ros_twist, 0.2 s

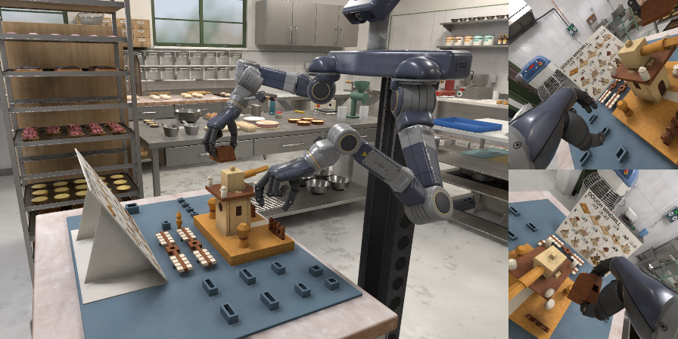R 531 -117 1159, 0 0 -100, 99 13 0, 53, tips 15 13 125, 24 80 126, 7 81 125, -10 43 56, -22 41 51. L 520 187 1087, 24 -11 -96, -88 40 -26, 48, tips 15 -15 124, 24 -78 125, 6 -78 125, -10 -40 66, -21 -39 60. Base. Camera 998 977 1448, -45 -85 -28, -88 47 1

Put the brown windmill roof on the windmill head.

right_twist: {linear: {x: 0.035, y: 0.234, z: 0.055}, angular: {x: 0.01, y: 0.02, z: -0.23}}
right_gripper: {position: 0.038}
right_thumb: {thumb_x: 0.000, thumb_y: 0.000, thumb_z: 0.000}
right_index: {index_x: 0.000, index_y: 0.000, index_z: 0.000}
right_middle: {middle_x: 0.000, middle_y: 0.000, middle_z: 0.000}
right_ring: {ring_x: 0.000, ring_y: 0.000, ring_z: 0.000}
right_little: {little_x: 0.000, little_y: 0.000, little_z: 0.000}
left_twist: {linear: {x: 0.012, y: -0.066, z: -0.103}, angular: {x: -0.06, y: -0.16, z: -0.03}}
left_gripper: {position: 0.047}
left_thumb: {thumb_x: 0.000, thumb_y: 0.000, thumb_z: 0.000}
left_index: {index_x: 0.000, index_y: 0.000, index_z: 0.000}
left_middle: {middle_x: 0.000, middle_y: 0.000, middle_z: 0.000}
left_ring: {ring_x: 0.000, ring_y: 0.000, ring_z: 0.000}
left_little: {little_x: 0.000, little_y: 0.000, little_z: 0.000}
cmd_vel: {linear: {x: 0.000, y: 0.000}, angular: {z: 0.00}}
